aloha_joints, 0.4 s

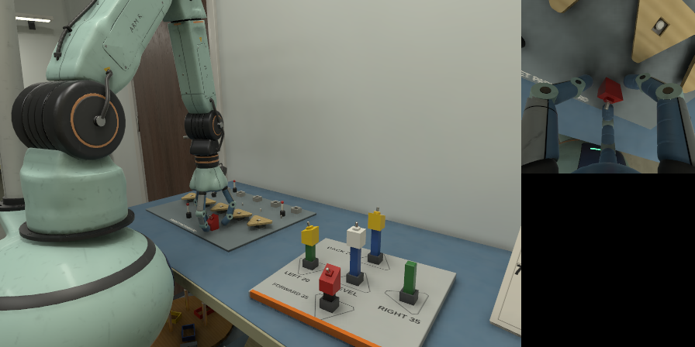R joints -19 30 136 -7 11 116, 313 113 26, 0 0 -100, 0 -100 0, 47, tips 0 -31 146, 27 16 146, -28 16 147. Torso joints 322. Base. Camera -153 -591 348, 66 72 -23, 73 -68 -4
[-0.339, 0.522, 2.373, -0.122, 0.184, 2.032, 0.33, 0.000, -0.031, 0.146, 0.027, 0.016, 0.146, -0.028, 0.016, 0.147, 0.322, 0.000, 0.000, 0.000]

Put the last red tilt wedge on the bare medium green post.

[-0.339, 0.522, 2.373, -0.122, 0.184, 2.033, 0.16, 0.000, -0.019, 0.147, 0.016, 0.009, 0.147, -0.017, 0.010, 0.148, 0.322, 0.000, 0.000, 0.000]
